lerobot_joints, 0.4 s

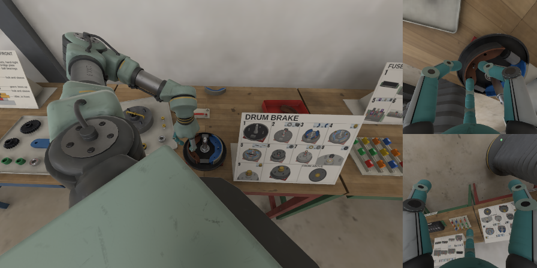R joints -10 123 25 108 -91 110 83, 362 -405 458, 0 0 -100, 0 100 0, 142, tips 0 -82 147, 71 41 147, -71 41 147. L joints 82 81 -113 137 -138 84 52, 276 362 109, 0 0 -100, 96 28 0, 36, tips 0 26 147, 23 -13 147, -23 -13 147. Torso joints 489. Base. Head 48 54. Camera 73 55 675, 39 44 -81, 74 -67 0
{"right_j1.pos": -9.9, "right_j2.pos": 122.8, "right_j3.pos": 24.7, "right_j4.pos": 108.2, "right_j5.pos": -91.3, "right_j6.pos": 110.5, "right_j7.pos": 82.8, "right_grip.pos": 100, "right_thumb_x.pos": 0.0, "right_thumb_y.pos": -81.8, "right_thumb_z.pos": 146.7, "right_index_x.pos": 70.7, "right_index_y.pos": 40.7, "right_index_z.pos": 146.7, "right_middle_x.pos": -70.8, "right_middle_y.pos": 40.7, "right_middle_z.pos": 146.7, "left_j1.pos": 82.5, "left_j2.pos": 80.9, "left_j3.pos": -113.2, "left_j4.pos": 136.9, "left_j5.pos": -138.2, "left_j6.pos": 83.6, "left_j7.pos": 52.5, "left_grip.pos": 25, "left_thumb_x.pos": 0.0, "left_thumb_y.pos": 26.0, "left_thumb_z.pos": 146.6, "left_index_x.pos": 22.8, "left_index_y.pos": -12.9, "left_index_z.pos": 146.9, "left_middle_x.pos": -22.5, "left_middle_y.pos": -12.9, "left_middle_z.pos": 146.7, "t1.pos": 488.8, "forward.pos": 0.0, "left.pos": 0.0, "turn_left.pos": 0.0, "pan.pos": 47.9, "tilt.pos": 54.0}

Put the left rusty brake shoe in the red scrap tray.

{"right_j1.pos": -9.9, "right_j2.pos": 122.8, "right_j3.pos": 24.7, "right_j4.pos": 108.2, "right_j5.pos": -91.3, "right_j6.pos": 110.5, "right_j7.pos": 82.9, "right_grip.pos": 100, "right_thumb_x.pos": 0.0, "right_thumb_y.pos": -81.8, "right_thumb_z.pos": 146.7, "right_index_x.pos": 70.7, "right_index_y.pos": 40.7, "right_index_z.pos": 146.8, "right_middle_x.pos": -70.7, "right_middle_y.pos": 40.7, "right_middle_z.pos": 146.8, "left_j1.pos": 85.1, "left_j2.pos": 80.3, "left_j3.pos": -117.3, "left_j4.pos": 136.4, "left_j5.pos": -138.4, "left_j6.pos": 81.7, "left_j7.pos": 53.7, "left_grip.pos": 26, "left_thumb_x.pos": 0.0, "left_thumb_y.pos": 26.3, "left_thumb_z.pos": 146.5, "left_index_x.pos": 22.7, "left_index_y.pos": -12.7, "left_index_z.pos": 147.0, "left_middle_x.pos": -22.6, "left_middle_y.pos": -12.3, "left_middle_z.pos": 146.8, "t1.pos": 489.0, "forward.pos": 0.0, "left.pos": 0.0, "turn_left.pos": 0.0, "pan.pos": 47.9, "tilt.pos": 54.0}
